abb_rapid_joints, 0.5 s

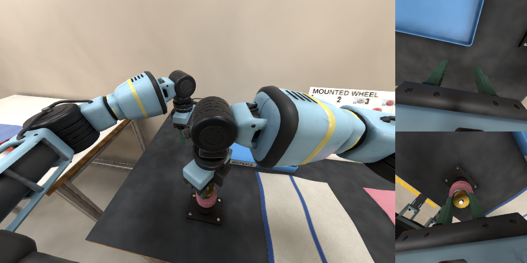R joints 124 11 -86 109 98 -92 40, 381 24 983, 0 0 -100, 85 -53 0, 32. L joints 116 23 -80 74 87 -98 -41, 599 138 967, 0 -1 -100, -100 2 0, 59. Torso joints 400. Base. Camera 201 16 1316, 77 14 -63, 18 -98 0
T_ROB_R: MoveAbsJ [124.2,10.7,-86.4,108.6,97.9,-92.3,40.2], vmax, fine, tool0;
T_ROB_R: g_MoveTo 32.3;
T_ROB_L: MoveAbsJ [116.0,23.2,-80.0,74.2,86.6,-98.4,-40.7], vmax, fine, tool0;
T_ROB_L: g_MoveTo 59.0;
Set_torso [400.1];
Set_base [0.0,0.0,0.0];

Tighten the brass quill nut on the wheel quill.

T_ROB_R: MoveAbsJ [126.7,10.9,-89.6,108.3,100.0,-89.2,97.6], vmax, fine, tool0;
T_ROB_R: g_MoveTo 23.0;
T_ROB_L: MoveAbsJ [115.6,23.1,-80.1,74.1,86.5,-98.1,-40.8], vmax, fine, tool0;
Set_torso [402.5];
Set_base [0.0,-0.1,0.0];
